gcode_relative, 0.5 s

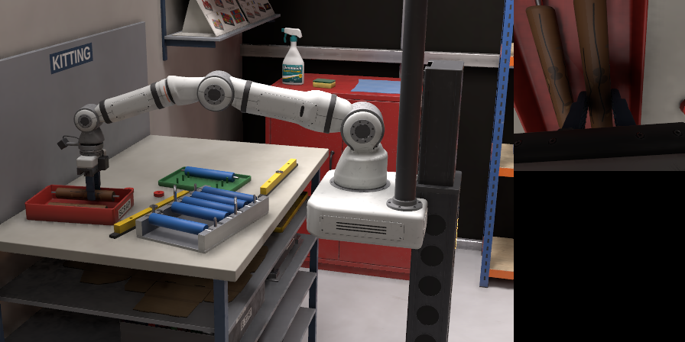R 804 134 49, 0 1 -100, 11 -99 -1, 31. Base. Camera -233 2004 780, 27 -91 -30, -96 -28 0

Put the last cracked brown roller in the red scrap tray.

G91 G1 X0.3 Y-0.2 Z-20.1 A0.0 B0.0 C0.0 S17.7
